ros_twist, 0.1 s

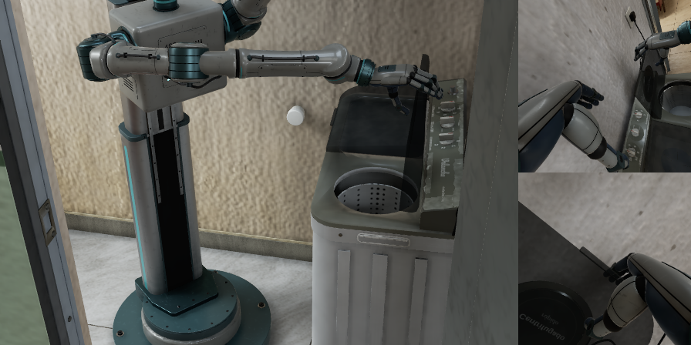R 652 340 1058, 44 43 -79, 57 54 62, 77, tips 15 1 122, 21 94 122, 4 94 123, -12 94 120, -28 94 102. L 423 538 1230, 0 0 -100, -100 0 0, 93, tips 15 10 122, 21 -103 119, 4 -105 123, -13 -106 119, -28 -102 98. Camera 1835 -871 1952, -71 45 -55, 56 83 -4

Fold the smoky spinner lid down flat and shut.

right_twist: {linear: {x: -0.095, y: -0.087, z: 0.000}, angular: {x: 0.00, y: 0.00, z: 0.00}}
right_gripper: {position: 0.077}
right_thumb: {thumb_x: 0.000, thumb_y: 0.000, thumb_z: 0.000}
right_index: {index_x: 0.000, index_y: 0.000, index_z: 0.000}
right_middle: {middle_x: 0.000, middle_y: 0.000, middle_z: 0.000}
right_ring: {ring_x: 0.000, ring_y: 0.000, ring_z: 0.000}
right_little: {little_x: 0.000, little_y: 0.000, little_z: 0.000}
left_twist: {linear: {x: 0.000, y: 0.000, z: 0.000}, angular: {x: 0.00, y: 0.00, z: 0.00}}
left_gripper: {position: 0.093}
left_thumb: {thumb_x: 0.000, thumb_y: 0.000, thumb_z: 0.000}
left_index: {index_x: 0.000, index_y: 0.000, index_z: 0.000}
left_middle: {middle_x: 0.000, middle_y: 0.000, middle_z: 0.000}
left_ring: {ring_x: 0.000, ring_y: 0.000, ring_z: 0.000}
left_little: {little_x: 0.000, little_y: 0.000, little_z: 0.000}
